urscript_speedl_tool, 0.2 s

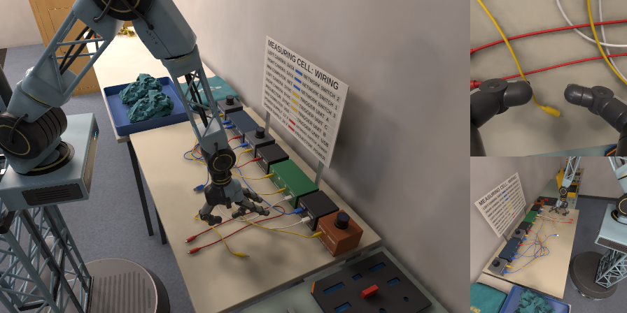R -19 831 726, 9 100 3, 95 -9 29, 32, tips 0 -29 158, 30 125 157, 0 27 160, -30 125 157. Base. Camera 909, 1 62 79, 100 -1 0

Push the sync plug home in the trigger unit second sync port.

speedl(in_tool([-0.090, -0.005, -0.025, 0.09, 0.09, -1.05]), a=5)
rq_move(201)
set_thumb([0.000, 0.000, 0.000])
set_index([0.000, 0.000, 0.000])
set_middle([0.000, 0.000, 0.000])
set_ring([0.000, 0.000, 0.000])
set_base([0.000, 0.000, 0.00])
